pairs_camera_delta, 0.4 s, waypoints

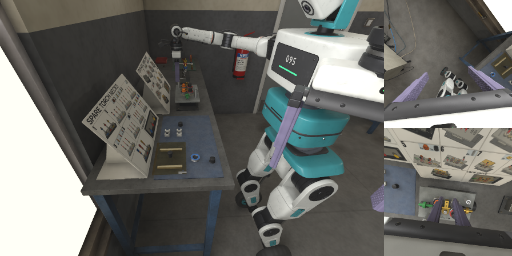R -89 -305 1065, -1 81 59, -5 -59 80, 31. L 204 77 270, -1 81 59, -84 -33 44, 128. Base. Camera 542, 1 -81 -59

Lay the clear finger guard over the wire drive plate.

R: position x=-3 y=+110 z=-121 rotation rx=-0.4 ry=+0.3 rz=-0.3 grip=-3 | L: position x=+0 y=+0 z=+0 rotation rx=+0.0 ry=+0.0 rz=+0.1 | base forward=+0 left=+0 turn_left=+0.0
